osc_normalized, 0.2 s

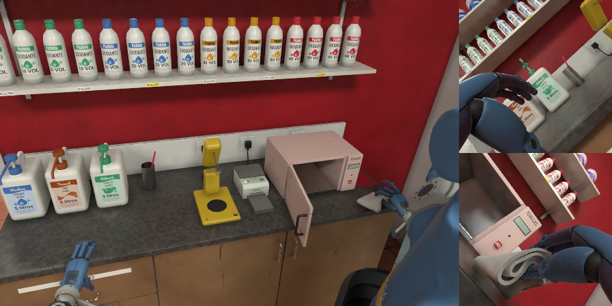R 140 -805 916, 56 -67 -49, 45 -26 86, 7, tips 20 44 146, 27 68 146, 7 65 146, -11 121 136. L 938 119 926, 42 -64 -65, -35 54 -76, 116, tips 15 27 139, 23 -111 142, 6 -111 142, -10 -112 137. Camera 176 569 1821, 42 -76 -50, -87 -49 3

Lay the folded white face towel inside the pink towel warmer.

[0.037, -0.006, 0.088, 0.086, -0.110, -0.001, 1.00, 0.000, 0.000, 0.000, 0.000, 0.000, 0.000, -0.001, -0.008, 0.001, 0.000, 0.000, 0.000, 0.000, 0.000, 0.000, 0.000, 0.000, 0.000, -1.00, 0.000, 0.000, 0.000, 0.000, 0.000, 0.000, 0.000, 0.000, 0.000, 0.000, 0.000, 0.000]
